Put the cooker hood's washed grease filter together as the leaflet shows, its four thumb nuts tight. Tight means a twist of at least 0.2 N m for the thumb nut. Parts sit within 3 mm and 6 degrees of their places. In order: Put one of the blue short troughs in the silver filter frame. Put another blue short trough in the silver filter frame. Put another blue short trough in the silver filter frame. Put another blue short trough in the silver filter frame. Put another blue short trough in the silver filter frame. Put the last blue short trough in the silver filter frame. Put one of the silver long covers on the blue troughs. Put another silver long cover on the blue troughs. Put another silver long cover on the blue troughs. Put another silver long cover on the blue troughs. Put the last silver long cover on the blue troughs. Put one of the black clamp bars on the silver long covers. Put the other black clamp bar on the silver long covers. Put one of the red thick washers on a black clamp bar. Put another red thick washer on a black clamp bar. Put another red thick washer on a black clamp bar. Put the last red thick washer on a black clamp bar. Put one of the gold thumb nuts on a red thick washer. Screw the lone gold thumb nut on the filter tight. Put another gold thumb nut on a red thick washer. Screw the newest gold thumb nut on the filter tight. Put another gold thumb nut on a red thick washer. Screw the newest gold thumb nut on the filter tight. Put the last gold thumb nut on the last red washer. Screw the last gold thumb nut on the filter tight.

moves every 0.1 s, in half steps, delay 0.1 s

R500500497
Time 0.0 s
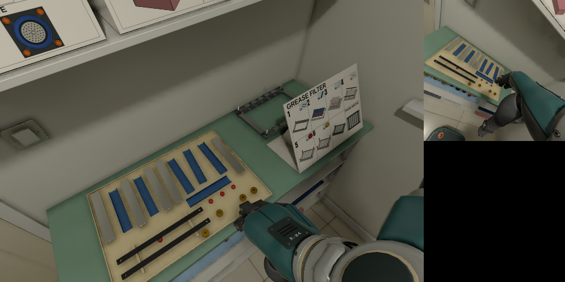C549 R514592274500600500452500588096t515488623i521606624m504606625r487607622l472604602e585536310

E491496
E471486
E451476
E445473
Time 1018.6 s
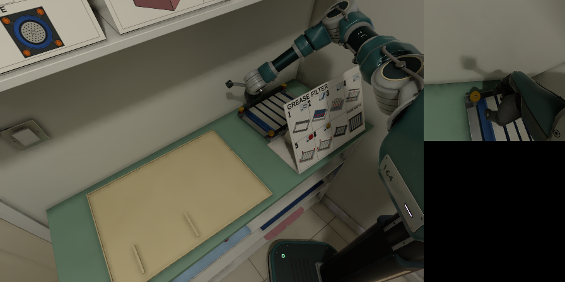C549 R531673460500600500512500599022t516521624i515573626m506543574r490540566l479539560e595573431

R534496491500534498500
R534498493500534498500
R532498493500534500500
R532498491500534500500
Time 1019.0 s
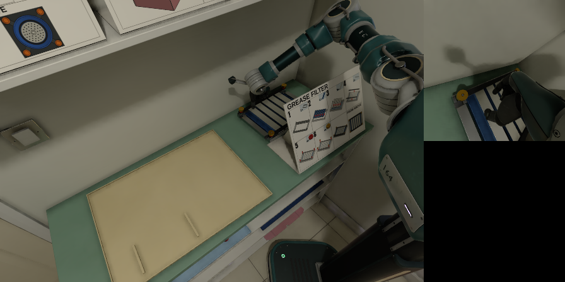C549 R538672458500600500537500593022t516521624i515573626m506543574r490540566l479539560e595573431

R532498491500534500500
R532498491500534500500
R532496491500534500500
R532496491498532500500
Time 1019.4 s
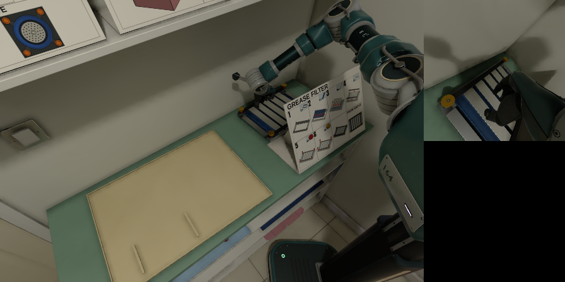C549 R545672457500600501559500581022t516521624i515573626m506543574r490540566l479539560e595572431

R532498491498532500500
R534500491500534498500
R536500493500534498500e508504500
R540498495500534500500
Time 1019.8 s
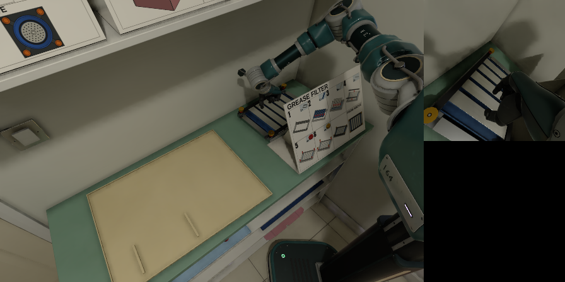C549 R551671456500600500577500564022t516521624i515573626m506543574r490540566l479539560e596572431

R550498503500534500500
R564498511500534500500
R574502521500532500500e528488500
R580502529500532500500e532490497
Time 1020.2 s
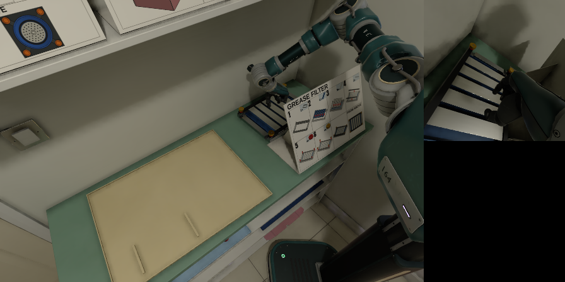C549 R562671456500600500590500543022t516521624i515573626m506543574r490540566l479539560e600570431

R582502529500534500500
R586502527500534500500
R588500522500532500500
R586500521500530500500
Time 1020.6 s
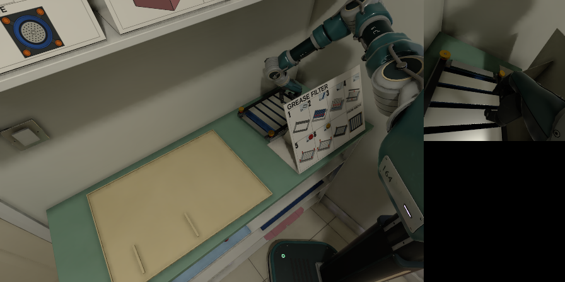C549 R579672463500600500598500519022t516521624i515573626m506543574r490540566l479539560e607567430

R588504514500522500500e526488494
R588508508500512500500e528490494
R586512501500506500500e526490494
R582512497500506500500e520490494
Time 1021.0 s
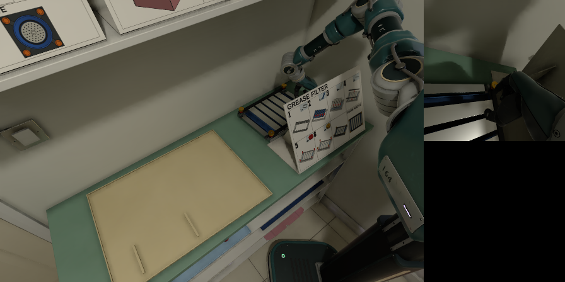C549 R598674466500600500600500503022t516521624i515573626m506543574r490540566l479539560e614563429

R564510497
R540506497500502498500
R518502496
hold
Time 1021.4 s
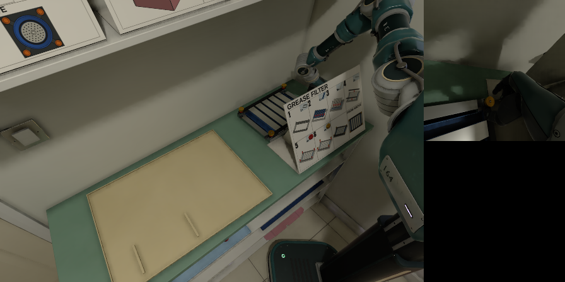C549 R612676466500600500600500500022t516521624i515573626m506543574r490540566l479539560e618561427

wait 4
R498500498
hold
hold
hold
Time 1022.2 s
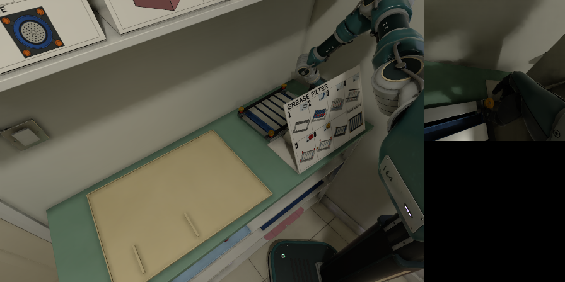C549 R612676466500600500600500500022t516521624i515573626m506543574r490540566l479539560e617561427

R500500496
R502502492
R504506488
R504508490
R502508492
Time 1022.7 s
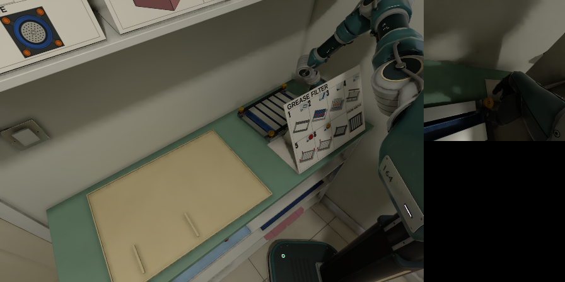C549 R613677465500600500600500500022t516521624i515573626m506543574r490540566l479539560e617561427

R502508494
R502508494
R502510496
R500510498
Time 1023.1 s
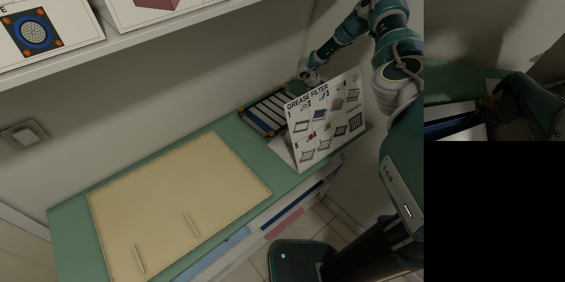C549 R613679464500600500600500500022t516521624i515573626m506543574r490540566l479539560e616562428

R498510498
R498510498
R500508498
R500506496
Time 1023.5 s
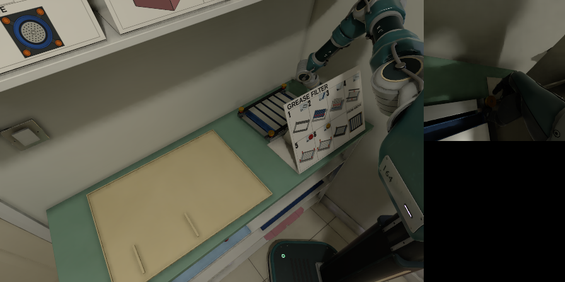C549 R613682464500600500600500500022t516521624i515573626m506543574r490540566l479539560e614564429

hold
R500500496
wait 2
R500500498t499501500i500498500
R502502498t499505500i500494500
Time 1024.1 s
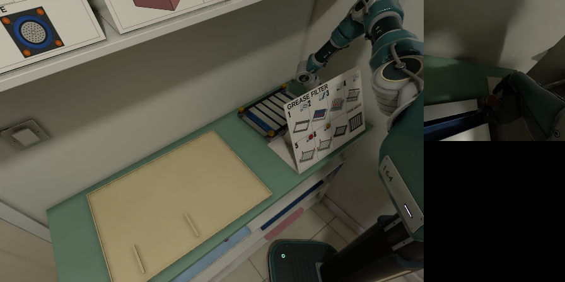C549 R613683464500600500600500500022t516521624i515573626m506543574r490540566l479539560e613564429

Ri500494500
Rt500505500i500494500
Rt500504500i500494500
Rt500499500i500494500
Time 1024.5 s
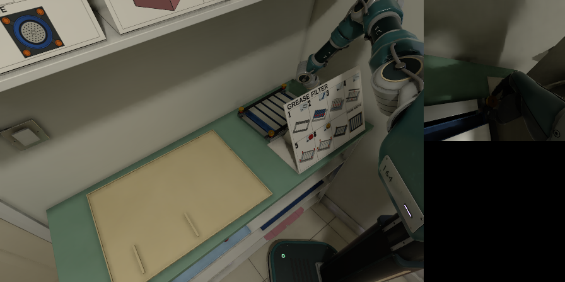C549 R614683464500600500600500500015t515525625i515567626m506543574r490540566l479539560e613564429

R500498498i501493500
hold
Rt501513497i502488496m500500499r500500499l500500499
Rt503525493i504478491m500500497r500500497l500500497
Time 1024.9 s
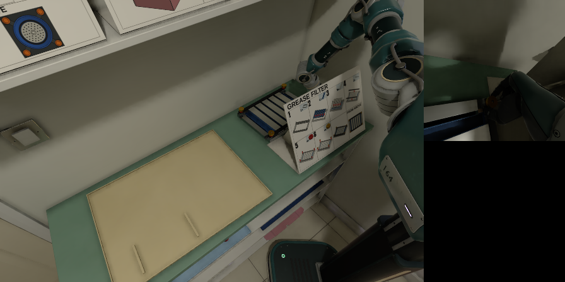C549 R614683464501600500600499500014t515524625i516562626m506543574r490540566l479539560e613564429

Rt504533488i506471485l501500497
Rm500500497r500500497
R498498498500502500500t503532488i505470485m500500497r500500497l501501498
R498498498500506500500m500500497l500500498
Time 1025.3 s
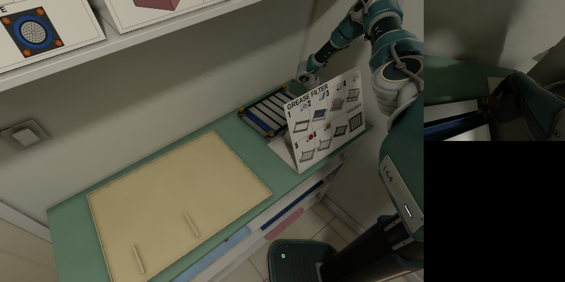C549 R614683464501600500600499500010t515527624i515560625m507543570r490540563l479539557e613564429

R498498498500510500500i506471486m500500497r500500497l500500498
R498498498500512500500m500500497r500500497l500500498
R500498498500512500500
R498498496500512500500m500500497r500501497l500501498
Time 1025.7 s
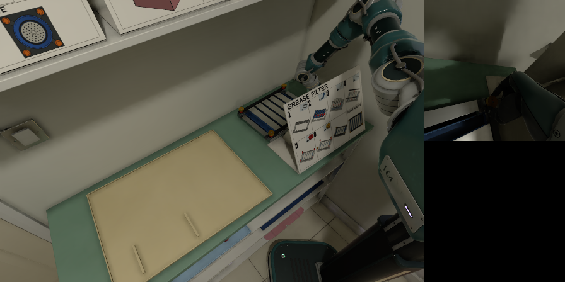C549 R614683464500600500600500492010t514527624i516560625m507544567r490540559l479540554e612565429

R498496496500512500500
R498498496500512500500
R498498496500512500500m500501498r500501499l500501499
R498498496500512500500
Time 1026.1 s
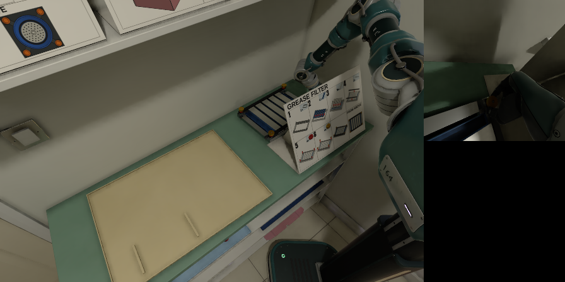C549 R614683464500600500599500484010t512527624i516560625m507544564r490541557l479541552e611566429

R498498496500512500500
R498498496500512500500t508531488r499501499l500501499
R498498496500512500500
R498498496500514500500
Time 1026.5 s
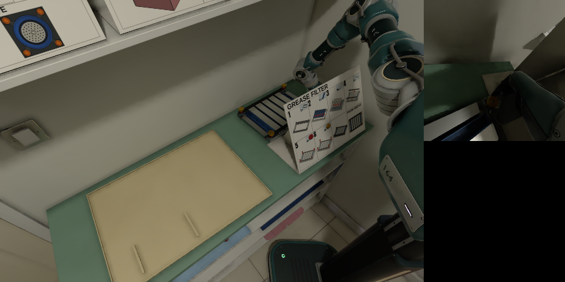C549 R614683464500600500597500475010t511527624i516560625m507545563r490542556l478542551e611566430

R498498496500514500500
R498496496500512500500t511531488r500501500
R498496496500512500500
R498496496500514500500
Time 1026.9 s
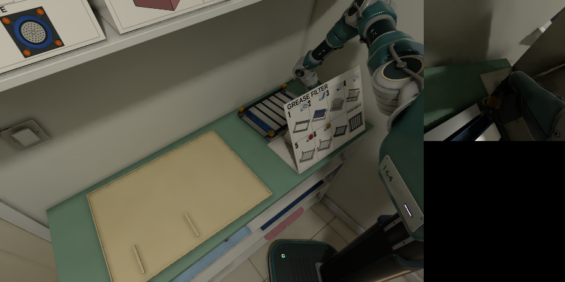C549 R614683464500600500594500467010t510528624i516560625m507545563r490543556l478542551e610567430

R498496496500514500500
R498498496500510500500t513531488i505472487
R498498496500506500500
R498496496500506500500
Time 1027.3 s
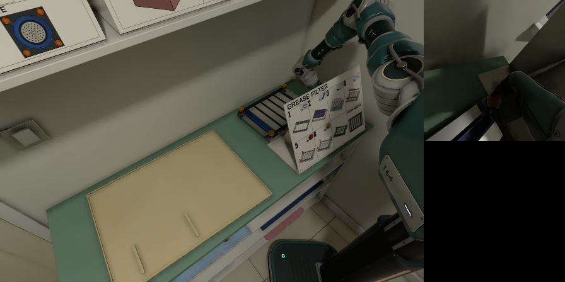C549 R614683464501600500591499460009t509528623i517560625m507545563r490543556l478542551e609568430

Rt515531488
R498498496500506500500
hold
hold
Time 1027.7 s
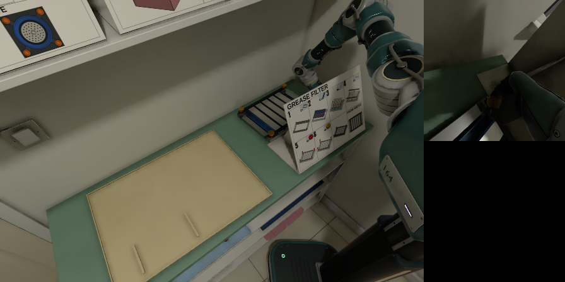C549 R614683464501600500590499457009t509528624i517560625m507545563r490543556l478542551e608568430

Rt516531488
hold
Rt517531488
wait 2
R500496498t517532487
